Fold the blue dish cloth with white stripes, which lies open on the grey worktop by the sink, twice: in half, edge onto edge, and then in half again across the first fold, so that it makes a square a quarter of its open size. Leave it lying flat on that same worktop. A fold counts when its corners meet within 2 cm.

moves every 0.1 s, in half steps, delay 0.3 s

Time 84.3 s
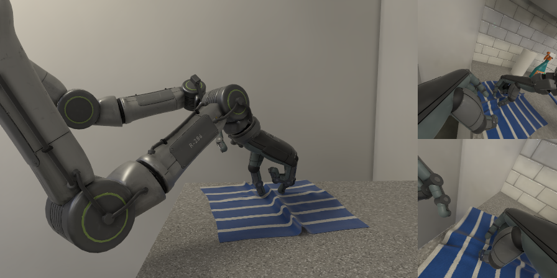C512 R534573448497598522599500512019t517530648i518582649m508552588r488548578l475547571e453552375 L516552473500562422400500500030t518478648i518411649m507448588r488452579l475454571e411525487

hold
Rt501505500i500496500
Rt501506500i500494500
Rt500506500i500494500
Rt500505500i500494500
Rt500504500i501494500
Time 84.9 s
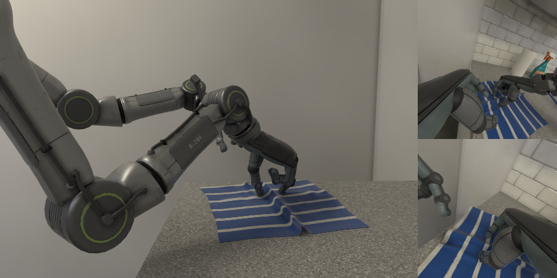C512 R534574448497598522599500512015t518533648i518579650m508552588r488548578l475547571e453552375 L516552473500562422400500500030t518478648i518411649m507448588r488452579l475454571e411525487

Rt500504500i501494500
Rt500504500i501494500
Rt500505500i500494500
Rt500505500i500494500
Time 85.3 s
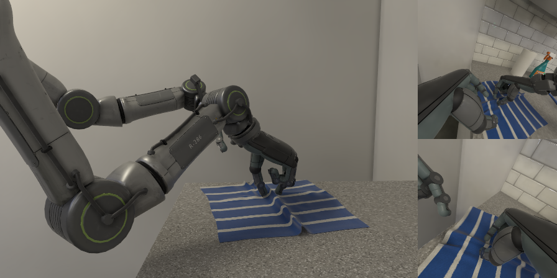C512 R534574448497598522599500512006t518538648i519572650m508552588r488548578l475547571e453552375 L516552473500562422400500500030t518478648i518411649m507448588r488452579l475454571e411525487

Rt500505500i501493500
Rt500505500i501493499
Rt500505500i501494499
Rt500506499i501494498
